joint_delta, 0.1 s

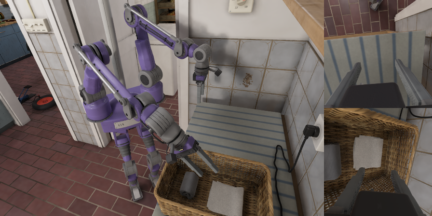R joints -16 36 106 22 50 -127, 683 103 154, 47 46 -75, 54 53 66, 54. L joints 29 -11 111 2 86 -165, 282 340 153, 0 0 -100, -70 71 0, 71. Torso joints 327. Camera 1007 -160 715, -76 29 -58, 41 91 -8

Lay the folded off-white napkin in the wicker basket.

R505440475507497491511
